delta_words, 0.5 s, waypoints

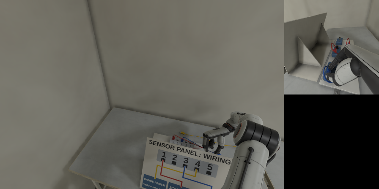R 433 740 383, -20 74 -64, -95 1 30, 3, tips 22 48 177, 22 82 178, 9 62 98, -14 58 87, -30 57 78. Base. Camera 815, 0 58 82, 100 0 0

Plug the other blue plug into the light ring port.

R right 1 up 15 near 4 tipaway 0 open 3t499498500i499503500m499500508r500499507l500499507 B500500500
